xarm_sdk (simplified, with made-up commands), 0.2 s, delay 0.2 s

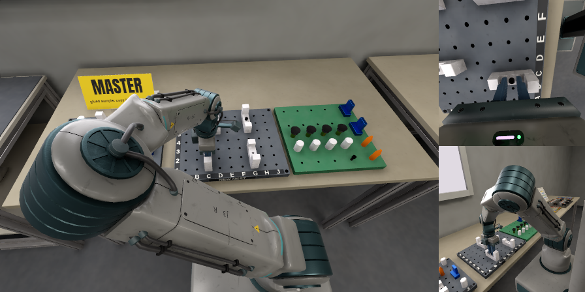R 385 183 60, 0 1 -100, -100 -5 0, 19. Base. Head -1 54. Camera -4 149 645, 58 -1 -81, -1 -100 0
arm.set_servo_cartesian([385.3, 182.8, 60.5, -179.7, 0.4, -86.9])
arm.set_gripper_position(150)
base.move(0.0, 0.0, 0.0)
head.move(-0.9, 54.5)

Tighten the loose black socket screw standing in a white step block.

arm.set_servo_cartesian([385.1, 183.0, 60.0, -179.5, 0.1, -37.0])
head.move(-1.0, 54.4)
